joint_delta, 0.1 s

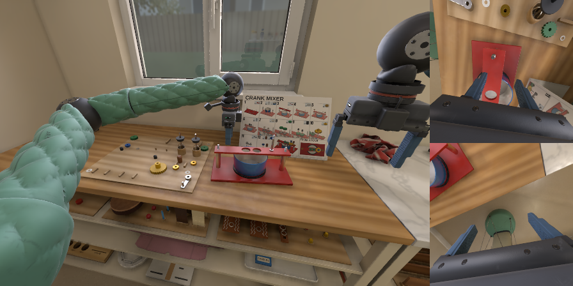R joints 114 49 -85 125 -64 99 -101, 556 -148 261, 0 0 -100, 0 -100 0, 110. L joints 99 48 -86 107 98 -98 -20, 749 212 148, 0 0 -100, 98 19 0, 60. Torso joints 506. Base. Camera 147 34 462, 82 33 -48, 37 -93 0

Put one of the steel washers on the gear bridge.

L501550505503500489419500 B500500500
